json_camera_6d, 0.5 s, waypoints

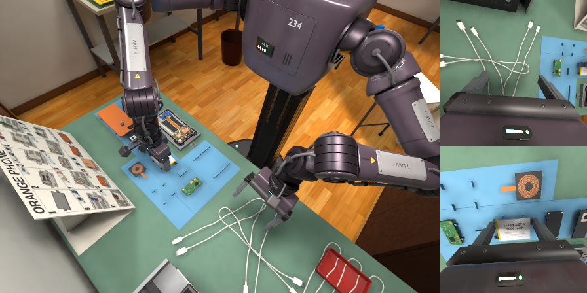R -218 49 793, -5 56 83, -74 -58 35, 82. L 89 170 607, -43 64 63, -69 -69 23, 110. Base. Camera 719, 6 -55 -83
{"right": {"position": [-0.218, 0.049, 0.793], "rotation": [-0.676, 0.594, -0.436, -0.735, -0.583, 0.346], "gripper": 0.082}, "left": {"position": [0.089, 0.170, 0.607], "rotation": [-0.585, 0.336, -0.738, -0.686, -0.691, 0.229], "gripper": 0.110}, "base": [0.000, 0.000, 0.000]}

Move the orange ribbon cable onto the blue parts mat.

{"right": {"position": [-0.216, -0.002, 0.785], "rotation": [-0.861, 0.398, -0.317, -0.506, -0.731, 0.457], "gripper": 0.042}, "left": {"position": [0.089, 0.171, 0.607], "rotation": [-0.585, 0.336, -0.738, -0.686, -0.690, 0.229], "gripper": 0.110}, "base": [0.000, 0.000, 0.000]}
